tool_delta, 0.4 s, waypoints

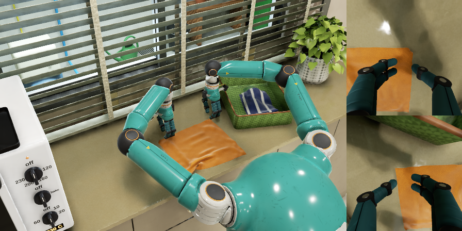R 158 994 1271, 1 100 -1, 50 -1 -87, 29, tips 0 -24 146, 12 23 146, -12 22 146. L -46 994 1142, 0 100 0, -50 0 87, 30, tips 0 24 146, 12 -23 147, -12 -23 146. Base. Camera 1055, -1 62 78, 100 1 0

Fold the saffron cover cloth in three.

R498501543500500500501t500500500i500500500m500500500 L501502544500500500501i500500500m500499500 B500500500
